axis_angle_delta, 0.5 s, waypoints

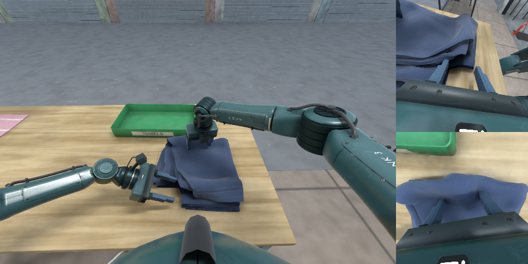R 570 -5 861, 18 9 -98, 27 -96 -4, 79. L 376 87 853, 0 -86 -50, -100 0 0, 61. Base. Head 0 42. Camera 113 0 1346, 74 0 -67, 0 -100 0

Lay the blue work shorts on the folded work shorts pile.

right position: 0.0 0.0 -0.1; rotation: 0.19 -0.98 -0.07 0.2
left position: 0.2 -3.4 0.1; rotation: 0.99 -0.02 0.14 1.8
base: 0.0 0.0 0.0
